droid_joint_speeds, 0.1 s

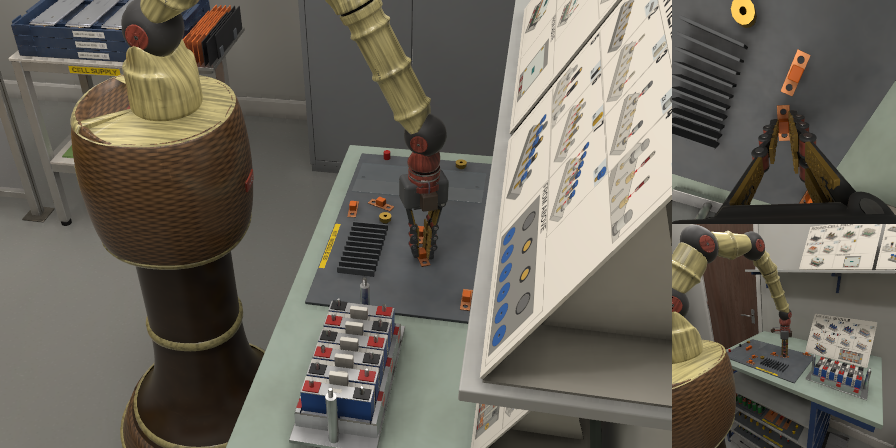R joints 14 38 35 78 0 29 55, 614 -147 35, -1 0 -100, 93 37 -1, 15. Torso joints 407. Base. Camera 707 -1544 1136, -16 79 -59, 99 16 -4

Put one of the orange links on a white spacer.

[0.01, -0.11, -0.03, 0.06, 0.00, 0.07, -0.02, 1.00, 0.000, 0.000, 0.000, 0.00]
